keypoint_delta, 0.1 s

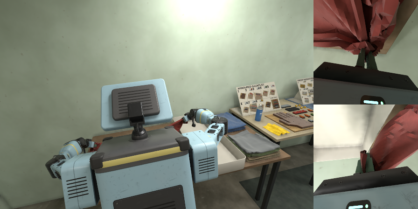R 186 735 1238, -37 70 61, -85 0 -52, 3. L -632 817 1083, 13 70 70, -98 0 18, 7. Base. Camera 906, -4 40 92, 100 9 0

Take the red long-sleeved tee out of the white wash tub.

R498505508497499499505499504 L499510507498498500498499501 B500500500
